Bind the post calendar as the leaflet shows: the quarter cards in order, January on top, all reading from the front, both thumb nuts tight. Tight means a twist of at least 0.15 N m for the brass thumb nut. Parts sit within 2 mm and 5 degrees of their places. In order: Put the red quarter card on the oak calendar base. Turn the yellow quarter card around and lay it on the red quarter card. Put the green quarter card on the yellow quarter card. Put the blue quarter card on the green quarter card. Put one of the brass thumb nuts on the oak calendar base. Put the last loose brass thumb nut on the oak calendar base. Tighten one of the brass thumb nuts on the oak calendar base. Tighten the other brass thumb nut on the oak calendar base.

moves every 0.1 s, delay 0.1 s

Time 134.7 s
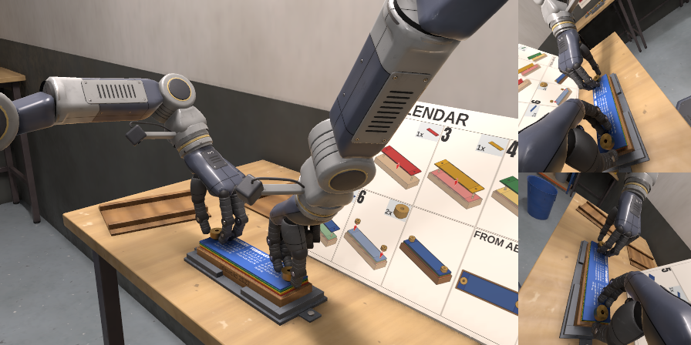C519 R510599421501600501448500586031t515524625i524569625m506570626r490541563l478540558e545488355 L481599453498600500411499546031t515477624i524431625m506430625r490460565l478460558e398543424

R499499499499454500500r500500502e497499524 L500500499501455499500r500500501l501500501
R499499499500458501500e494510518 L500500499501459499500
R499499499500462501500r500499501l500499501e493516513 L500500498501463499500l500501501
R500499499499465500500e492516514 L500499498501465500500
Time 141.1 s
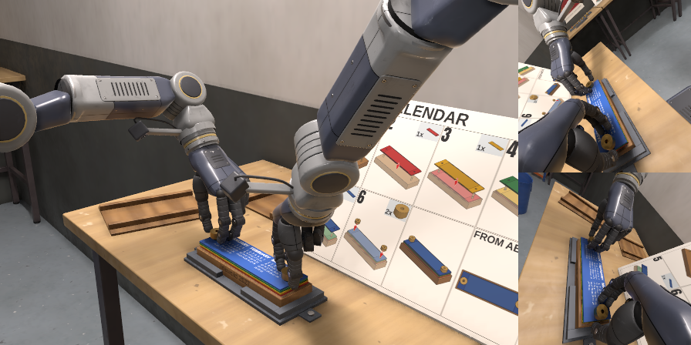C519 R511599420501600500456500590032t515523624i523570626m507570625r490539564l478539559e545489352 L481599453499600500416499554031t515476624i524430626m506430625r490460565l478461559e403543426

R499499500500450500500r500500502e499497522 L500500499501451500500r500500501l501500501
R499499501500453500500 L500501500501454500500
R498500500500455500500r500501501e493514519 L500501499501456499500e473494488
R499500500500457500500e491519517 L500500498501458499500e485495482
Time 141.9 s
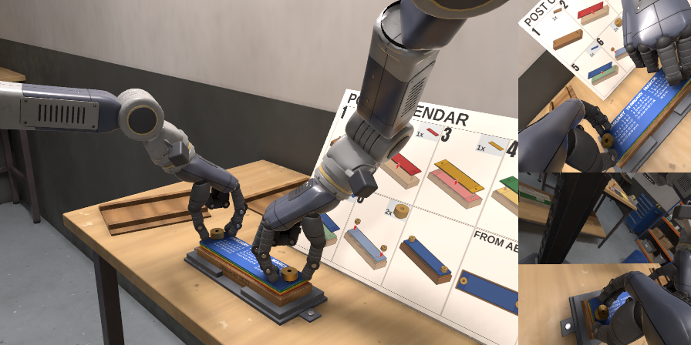C519 R511599420500600500400500505031t515524624i523570626m507570625r490540566l478539560e541495368 L482599453499600499411499454031t515476624i524430626m506430625r490460566l479461559e385540415

R498499500500500500500
R499499500500500500500
hold
hold
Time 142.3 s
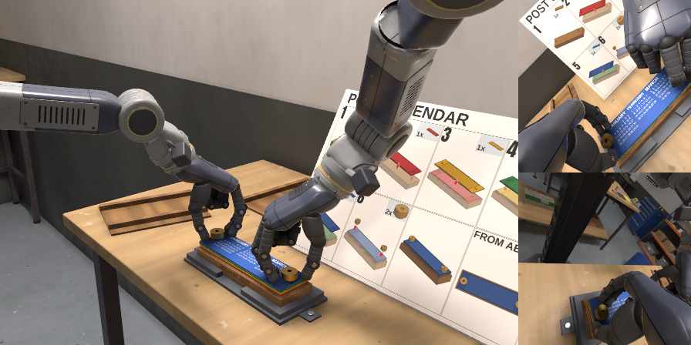C519 R511599420500600500400500505031t515524624i523570626m507570625r490540566l478539560e540495369 L482599453499600499411499454031t515476624i524430626m506430625r490460566l479461559e385540415

R498500499500501500500t500504500i500494499m500495500 L499500499501501499500t500496500i500506499m500504500
R497500499500502500500 L499500499501502499500
R498499499500503500500t500504500i500494500m500495500 L498500499500502500500t500496500i500506500m500504500
R499499499500503500500t500504500i500496500m500495500 L499499500500503500500t500496500i500504500m500504500
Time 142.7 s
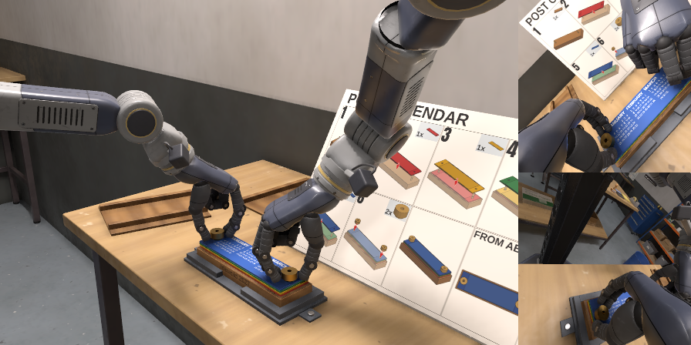C519 R510599420500600500400500508022t515527624i523564625m506565625r490540566l478539560e541495368 L482599453500600500410500456023t515473624i524436625m506434625r490460566l479461559e385540415

R499499499500503499500i500497500 L499499500500504500500m500504500
R499499499500505499500t500504500 L500499500500505500500t500496500i500502500m500504500
R500499499500513500500t500504499m500498499 L499499499500513500500t500498500m500501500
R500500500501522500500t501511497i499495499m499495498r500500498l500500498 L498500499500522500500t500490497i499504499m500504498r500500498l500500498
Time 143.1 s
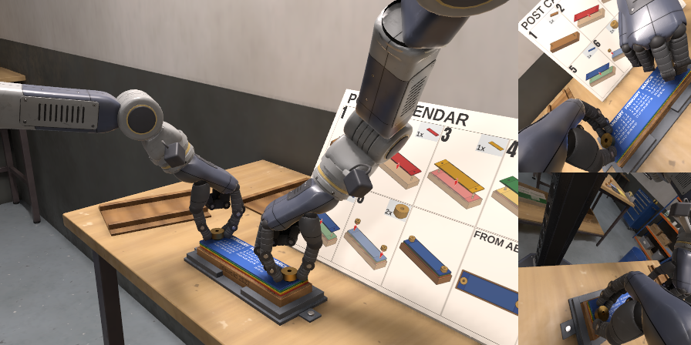C519 R510599420500600500402500519019t515529624i523562625m507563626r490540566l478539560e542494365 L482599453499600500406500466018t516471625i524438625m506437625r490460566l479461559e385540416

R499500500501531500500t502518494i499492497m499491495r500500497l501500497 L498500499500531500500t501483494i499508497m499507496r500500497
R499500500500537500500i499492497m499490495 L498499499500537500500t500485495l501500497
R500499500500542500500t502518494i499491497m500488495r500500497l501501497 L499499499500542500500t500489497i499507498m500506498r500500497
R500499501501546500500m500489496r500500497 L500499499499546500500t499488496i499507498m500507498r500500497l501500498
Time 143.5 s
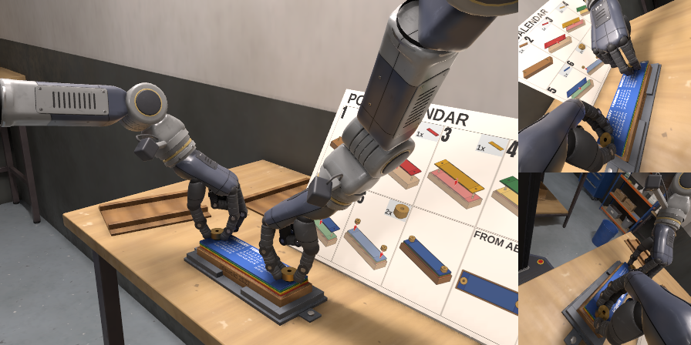C519 R510599420500600500432500573015t514531624i524560625m506563625r491540562l479540556e544492354 L481599453499600500404499528015t516468624i524440625m506437625r490460563l479461556e391542420

R500499501501544500500l500500498 L500498499499545499500t499489497i499505498m500506498l500500498
R500498501500538500500t503518494r500500497l500500498 L499498499500539499500t499487495i499506498m500507497r500500497l500500498
R501498501500533499500 L499499499500534500500t500484495l500500498
R501498501501534499500i498493498r499500497l500501498e499504501 L500499499500534501500t500483494m500507497r500499497l500499498
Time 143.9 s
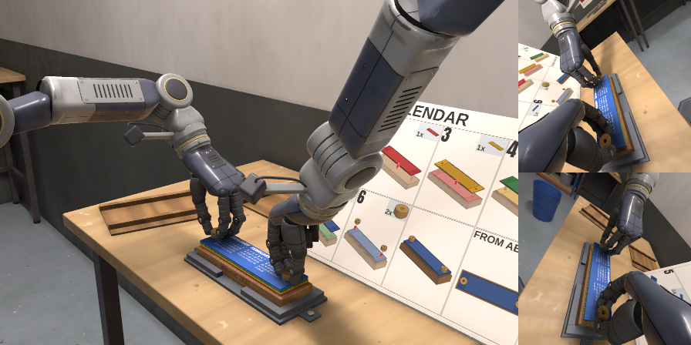C519 R510599420500600500482500598015t514531624i524559625m507562625r491540559l479540554e545488354 L481599453500600500435500576014t516469624i524441624m506438624r490460560l479460554e405543428

R501499501501541499500e494522486 L500500499500541501500l500499498
R501500500500547499500e485541472 L500500498500548500500r500499498l500499498
R502500499500550499500t505519494r500501499l500501498 L500500497500550500500
R503499499500550499500 L500500497501550501500t498482494r499499498l500499499
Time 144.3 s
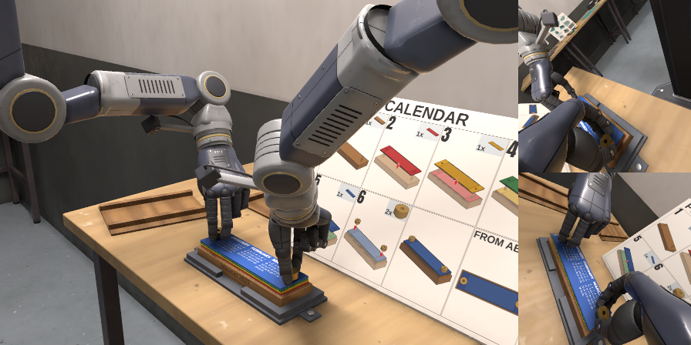C519 R510599421500600500550500586015t512531624i523559625m507562625r490540557l478541552e539504344 L481599453500600500499500600014t518470624i523442624m505440624r490459557l479459552e420541438

R503500500500550499500t507517495i499494498m499490496e466550496 L500500498501550501500
R504500500500550499500t508517495i499495498r500502499 L499500498501551501500t496482494m501504499r499499499l500499499
R504499499500550499500t510516495m499491496e457546510 L499499497501551501500t495482494r500498499
R503500498500543499500t511516496i499498499m499492497e461536513 L500499497501543501500
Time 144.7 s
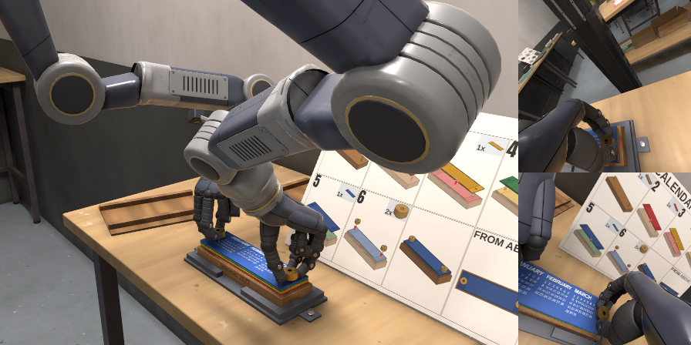C519 R510599421499600501595501530014t514530624i523556624m506563625r490542556l478542551e523525345 L481598454500600500567500574014t519470624i524441624m506439624r490457556l478458551e432536445

R503500496499523498500 L500500497500523500500t494482494m500504498
R503500495499507498500t506518495i499498500m499489496 L500501497500507500500
Rt499515495i499497499
Ri499496499m500489496
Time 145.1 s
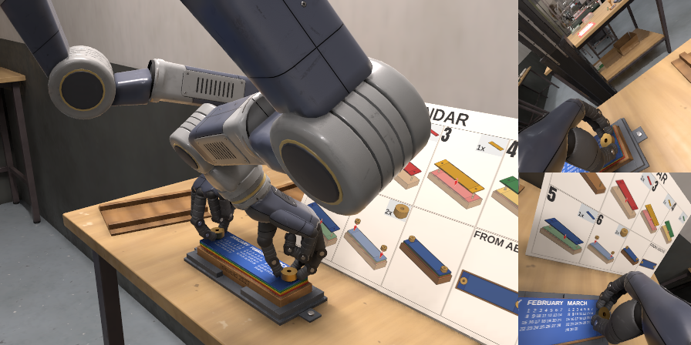C519 R511599421500600500598500518012t520532624i523557624m506562625r490542556l478542551e517529347 L481598454500600500576500565014t519469624i524441625m506438625r490457556l478458551e434535446

Rt498509497i500498499m500493497 Lt495490497i499503499m500504498
R503500496500499500500t500502500i500499500m500499500 L500500497501499500500t499498500i500501500m500501500
R502500496500497500500t500499500i500502500m500502500 L500500497501498500500t500501500i500499500m500499500
Rt500498500i500503500m500503500 L500500497501497500500t500502500i500498500m500497500
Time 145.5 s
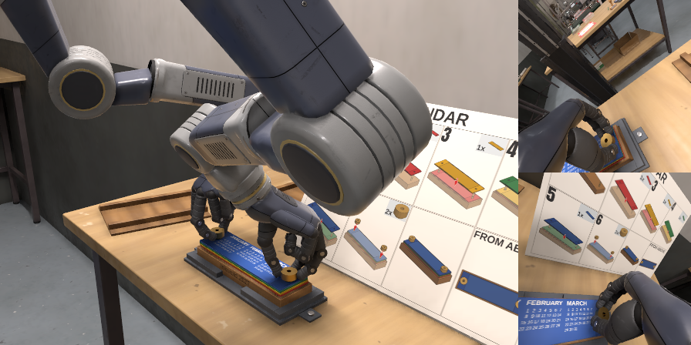C519 R511599420500600500598500519016t522530624i524559625m506563625r490542556l478542551e517529346 L481598454500600499574501567017t520471624i524439625m506438625r490457556l478458551e434535446

R502500498500495499500t499498500i500504500m500504500 L500501498501495500500t499503500i500496500m500496500
R501500499500490499500t497495500i500508500m500506500r500499501l500499501 L500501499501491500500t498504500i500493500m500494500r500501501l500501501
R500500500500482500500t494494500i500509501m500505500r500497503 L499500499501484500500t496504499i500493500r500501502
R499499501500470500500t493495500r500498506l501498505 L498500499501472500500t495504500r500502506l501502505
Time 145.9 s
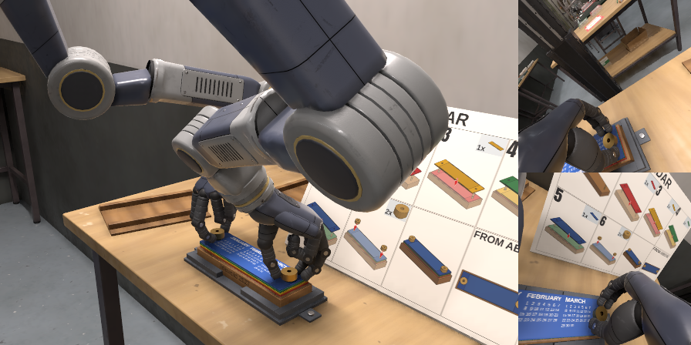C519 R511599420500600500594500533027t519525625i524566625m506568625r490541557l478541551e521526345 L481598453500600500564500577027t519475624i524433625m506432625r490458556l478459551e433536445

R498499500500462500500t495498500e535465494 L498500500501462500500t496502500m500498500r500501504l501501504
R498499499500459500500t498500500l501498504 L498500500500459500500t498500501m500499501r500502507l501501506
R498499499500465500500t500501500r500500502l501499503 L498500500500466500500r500501505
R499499499500481500500r500500502 L499500500500482500500t500499500l500501504
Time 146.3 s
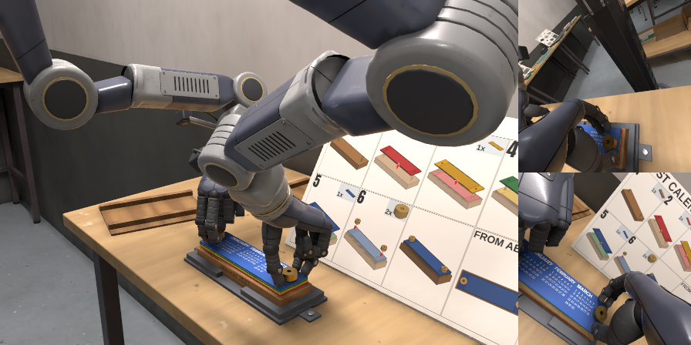C519 R511599420501600500560500580031t515523625i524569625m506570625r490540563l479539557e535511343 L481599453499600500511500599031t515477625i524431625m506430625r490460565l479460558e425540441

Rt500501500r500500502l500500502 L499499500r500500502l500500502
Rr500500502 Ll500500501
Rr500500502l500500501
Rl500500501
hold
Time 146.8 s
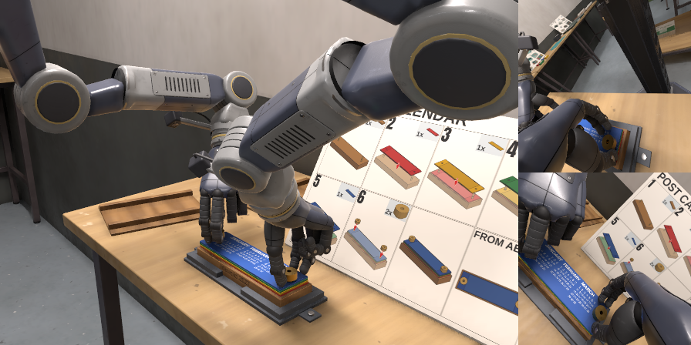C519 R511599420501600500559500581031t515524625i524569625m506570625r490540566l479539559e536510343 L481598453499600500510500600031t515476624i524431625m506430626r490460566l478461559e424540441

L498500499
hold
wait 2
Rt500507500i500493500m500493500 Lt500493500i500505501m500507500
Rt500503500i500498500m500498500 Lt500489500i500510501m500511500
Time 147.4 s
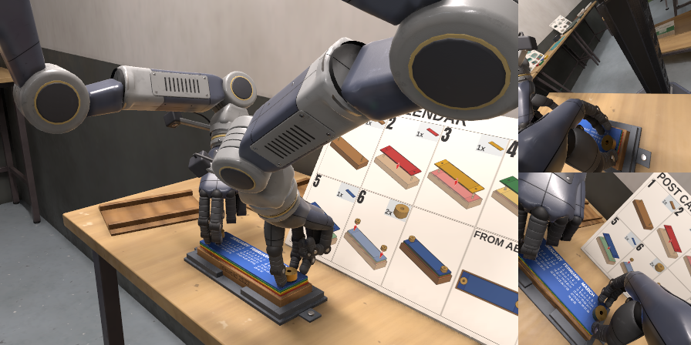C519 R511599420500600500559500581025t515527625i524566626m506567626r490540566l479539559e535510343 L481598453499600500510500600026t515474625i524433626m506434626r490460566l478461559e424540441

R498500500t501514496i499493498m500493497r500500498l500501499 Lt500496499i500504500m500501499
Rt502527491i498488496m500489495r500500497l501501498 Lt501489496i499502498m500502497r500500499l500500499
Rt504537483i498482493m499483492l501501497 Lt502476491i498505496m499506495r500500497l501500497
Rm499486494r500500497 Lt504464484i498512494m499514493
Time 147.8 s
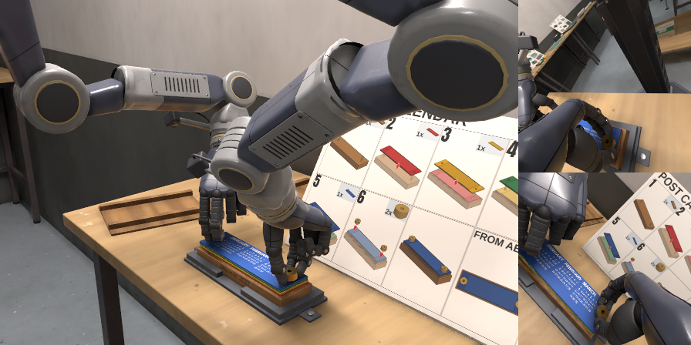C519 R510599420500600500559500581014t515532623i523561624m506561623r490540563l479540557e535510343 L481599454499600500510500600016t516470623i523439623m506438623r490460564l479461558e424540441

Rt505535483i498484494m499486494r500500497l500500498 L499499498500500500500r500500497
Rt505534484r500500497l500500498 L499499497t503465484i499512496m500514494r500500497l501500498
Rr500500497l500500498 Lm499515494l500500498
R500499500r500500497l500501498 L500499497m499515494r500500497l500500498
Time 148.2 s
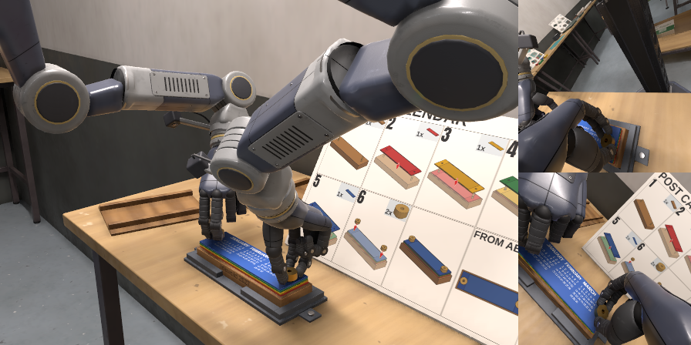C519 R510599420500600500559500581014t515532623i524561624m505561623r490540560l479540554e535510343 L481599454499600500509500600014t517469623i524441623m505439623r490460561l479461555e424540441

R500499500500504500500 L500499498500504499500r500500497l500500498
R500499500500513500500r500501498l500501498e492512503 L500499498500514499500l500499498
R500499501500522500500 L500499498500522500500
R500499501500525500500 L500499498500525500500t501466484r500499498l500499498
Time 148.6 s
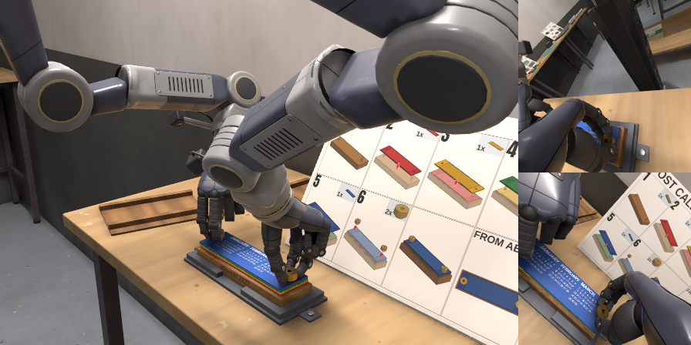C519 R510599420500600499575501566013t511533623i524560624m505562624r491541557l479541552e532515343 L481599454500600501532499595013t520468623i524440623m504440623r490460558l479460553e427539443

R501499500500526499500r499501499l500501499 L499499498500526500500
R501499500500526499500e478523506 L499499498500526500500t496467484i497512495l500499499
R501499499500526499500t512534484i497487495m500484493r499501499 L499500499500526500500r499499499l500499499
R502499499500526499500 L498500499500526500500
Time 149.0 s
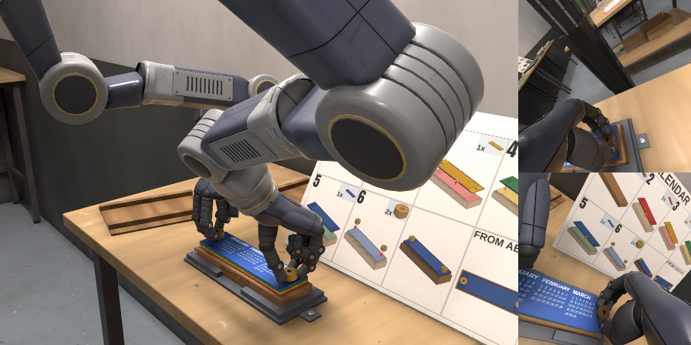C519 R510599421500600500594500533012t506533622i524559624m506563624r490542556l478542551e522525345 L481599454501600500565499576012t522467623i523439624m504440623r490459557l478459551e432536446

R502499498500523500500t517533484m499482492r500502499 L498500499500522501500t493468485i498514495m501514493r499498499
R501499497500513500500 L498500499501512501500
Rt519534484i497487495m499484492
Ri497484494m501488494 Lt491469485
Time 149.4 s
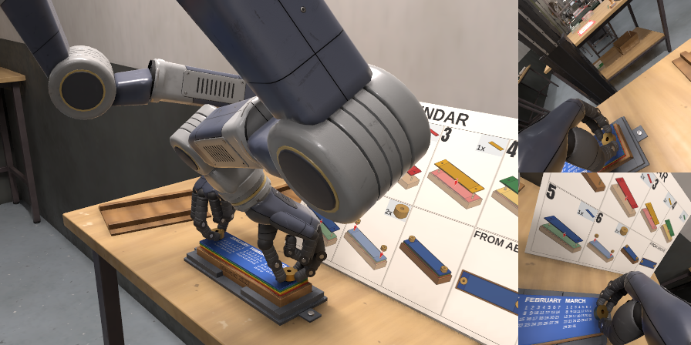C519 R510599420500600500598500518011t508534622i523561624m505559623r490543556l478542551e516530346 L482599454501600501575499566012t522467623i523438624m504441623r490457556l478458551e434535446

L497500499500501500500
hold
Rt511522492i498490496m499493496 Lt494480493i499510497m501508496
R500499501500499500500t502504499i499498499m499499499 L497500499500499500500t499497499i500502499m500501499
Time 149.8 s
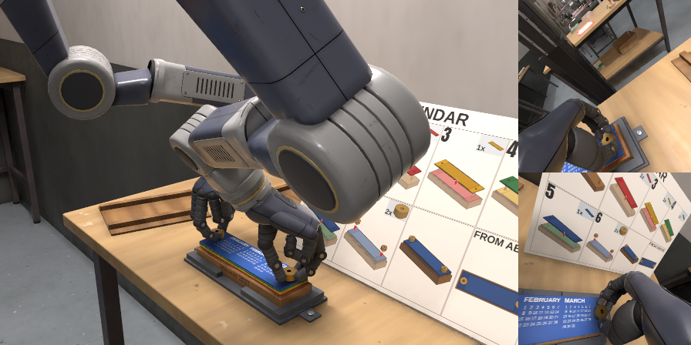C519 R511599420500600499598500518012t509533623i524561625m506559623r490543556l478542551e516530346 L482599454501600500576499566013t522467623i523438624m504441623r490457556l478458551e434535446

R500499501500498500500t500499500i500501500m499501500 L497500499500498500500t500501500i500499500m500499500
R500499501500498499500t500498500i500503500m500502500 L498500500500498500500t500502499i500497500m500497500
R500500501500496500500t501497499i500504500m500503500 L498500500500496500500t499502499i500496500m500496500
R500500501500491500500t502494500i500507501m500507501r500499501l500499501 L498500500500491500500t498506500i500494501m500494501r500501501l500501501
